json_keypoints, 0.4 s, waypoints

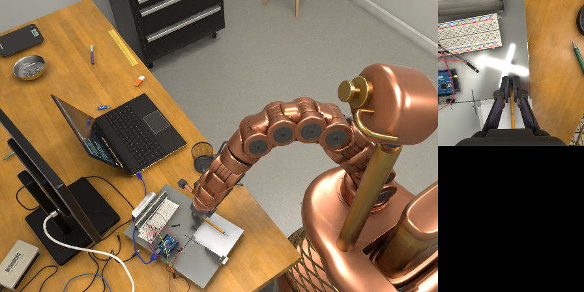R 335 491 51, 32 10 -94, 32 -95 0, 7. Camera -317 737 1356, 52 -29 -80, -55 -83 -6
{"arm": {"points": [296.9, 478.2, 163.5, 330.9, 503.5, 50.5, 339.5, 477.8, 50.5]}}

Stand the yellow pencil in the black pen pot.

{"arm": {"points": [298.7, 476.0, 225.8, 336.4, 497.7, 113.5, 342.6, 478.3, 113.7]}}
